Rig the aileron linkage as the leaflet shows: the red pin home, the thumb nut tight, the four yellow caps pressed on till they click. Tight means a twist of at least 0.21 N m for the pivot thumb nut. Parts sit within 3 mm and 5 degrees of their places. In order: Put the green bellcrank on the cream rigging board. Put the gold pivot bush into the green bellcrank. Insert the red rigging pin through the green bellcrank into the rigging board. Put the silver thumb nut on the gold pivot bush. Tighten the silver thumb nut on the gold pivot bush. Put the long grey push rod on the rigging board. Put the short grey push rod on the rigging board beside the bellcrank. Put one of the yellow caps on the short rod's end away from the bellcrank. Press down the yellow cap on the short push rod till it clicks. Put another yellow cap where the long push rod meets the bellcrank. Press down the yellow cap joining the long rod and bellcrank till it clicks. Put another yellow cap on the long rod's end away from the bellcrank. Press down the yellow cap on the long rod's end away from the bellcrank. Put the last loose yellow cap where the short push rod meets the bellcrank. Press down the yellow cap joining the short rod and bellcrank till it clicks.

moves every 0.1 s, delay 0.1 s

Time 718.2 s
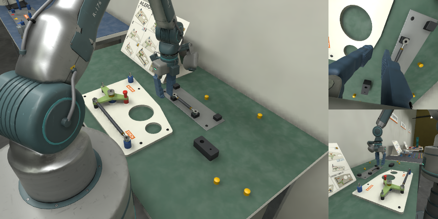C539 R511652460499600499581501558027e483512408

R537508511
R528512507
R515513503
R505511500
R500505499
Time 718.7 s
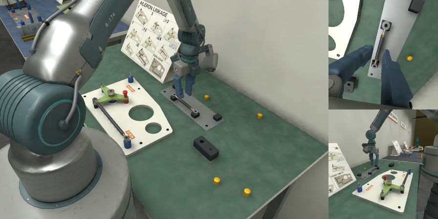C539 R524658464499600499581501558027e491521411

hold
hold
hold
R499510497
R497520496
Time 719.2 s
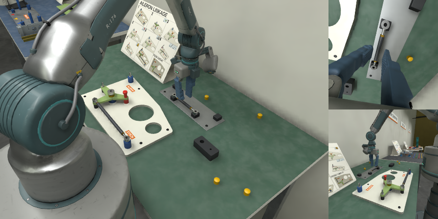C539 R523661463500600500581500558027e491522411

R497523496500499500500
R497518497
R497512497
R497508496
hold
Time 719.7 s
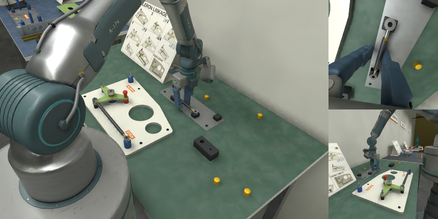C539 R522669462500600500581500559027e492528414

R500500498
hold
R500499499501500500473
hold
hold
hold
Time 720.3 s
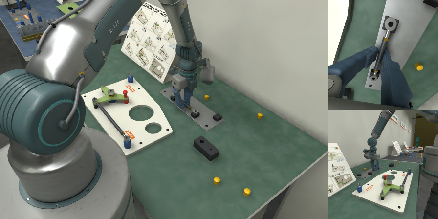C539 R522669462500600500581500559012e492528414

hold
hold
R496483500500496500500
R490469502500490500500
R475468509500483499500
R461478516500477500500
